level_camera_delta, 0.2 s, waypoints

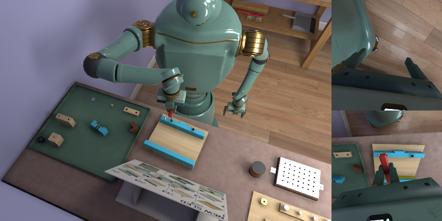R -2 890 562, 0 100 0, 98 0 -20, 15. L 422 1455 867, 0 100 0, 99 0 -17, 110. Base. Camera 1871, -3 85 53, 100 3 0

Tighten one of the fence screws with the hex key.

R499505501501555500485 L500500500 B500500500
